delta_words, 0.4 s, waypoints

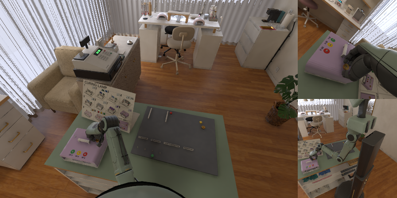R -315 811 437, -2 100 2, -92 -3 39, 26, tips 19 34 148, 31 78 150, 8 79 150, -13 48 79. Base. Camera 921, 0 72 70, 100 0 0

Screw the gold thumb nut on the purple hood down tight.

R away 2 tipnear 1 ccw 35 open 1t500500500i500500500m500500500r500500499 B500500500
